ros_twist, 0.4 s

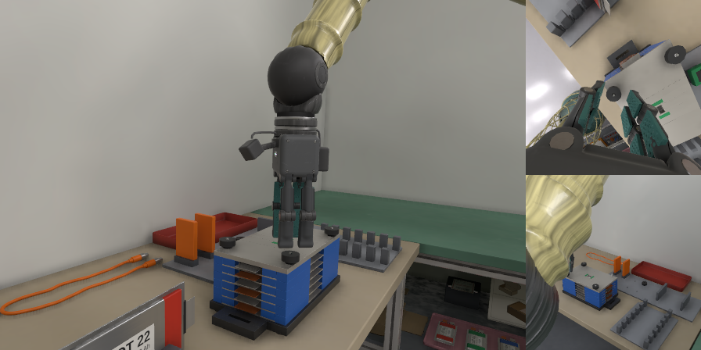R 693 88 977, -1 0 -100, 40 -92 0, 40. Base. Camera 596 612 1130, 27 -96 -13, -96 -27 3

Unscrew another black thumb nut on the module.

twist: {linear: {x: 0.000, y: 0.001, z: -0.065}, angular: {x: 0.00, y: 0.00, z: 0.00}}
gripper: {position: 0.040}
cmd_vel: {linear: {x: 0.000, y: 0.000}, angular: {z: 0.000}}
